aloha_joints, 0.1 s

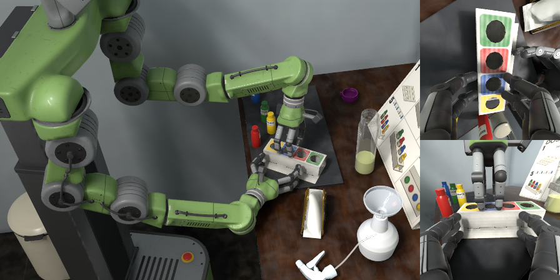R joints -16 -23 68 25 110 -64 0, 503 134 38, 32 93 -15, 95 -33 0, 100, tips 18 -58 146, 18 58 146, -18 58 146, -18 -58 147. L joints 7 -2 74 31 66 -139 121, 527 200 59, -8 -23 -97, -31 -92 24, 43, tips 18 29 147, 18 -30 147, -18 -30 147, -18 29 146. Torso joints 622. Base. Camera 675 -1068 1358, -21 68 -70, 98 19 -11
[0.130, -0.039, 1.291, 0.536, 1.159, -2.419, 2.106, 0.34, 0.018, 0.029, 0.147, 0.018, -0.030, 0.147, -0.018, -0.030, 0.147, -0.018, 0.029, 0.146, -0.276, -0.396, 1.194, 0.437, 1.920, -1.110, -0.002, 0.79, 0.018, -0.058, 0.146, 0.018, 0.058, 0.146, -0.018, 0.058, 0.146, -0.018, -0.058, 0.147, 0.622, 0.000, 0.000, 0.000]

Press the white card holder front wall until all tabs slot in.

[0.129, -0.034, 1.286, 0.534, 1.157, -2.417, 2.104, 0.33, 0.018, 0.029, 0.147, 0.018, -0.028, 0.146, -0.018, -0.028, 0.146, -0.018, 0.029, 0.147, -0.281, -0.390, 1.175, 0.428, 1.910, -1.100, -0.021, 0.79, 0.018, -0.058, 0.146, 0.018, 0.058, 0.146, -0.018, 0.058, 0.146, -0.018, -0.056, 0.147, 0.621, 0.000, 0.000, 0.000]
